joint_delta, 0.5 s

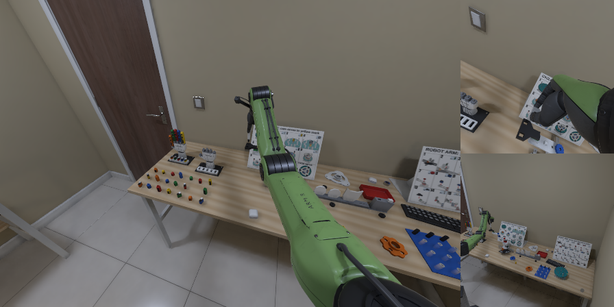R joints 73 23 52 -89 27, 720 -419 343, 12 12 -99, 72 -69 1, 2, tips 15 34 125, 16 58 125, 7 45 63, -10 44 55. Torso joints 711. Base. Head -25 35. Camera 130 -37 683, 74 -35 -57, -42 -91 0

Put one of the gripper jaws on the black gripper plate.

R529500452502493498t502512496i502490497r500500500 B500500500
